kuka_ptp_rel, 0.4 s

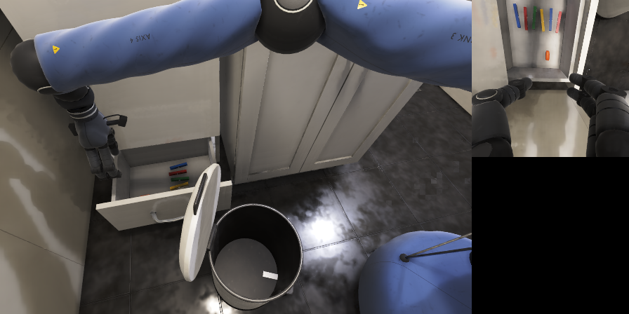R joints 97 32 -136 34 -67 43 8, 976 -623 254, 0 10 -100, 0 100 10, 68, tips 0 -46 176, 15 45 178, -15 45 178. Torso joints 192. Camera 739 -157 859, -17 -55 -82, -97 23 5

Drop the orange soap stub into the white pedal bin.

PTP_REL {A1 0.29, A2 0.04, A3 0.09, A4 0.03, A5 -0.43, A6 -0.05, A7 -0.27}
GRIP(68.1)
SET_torso({t1 -40.3})
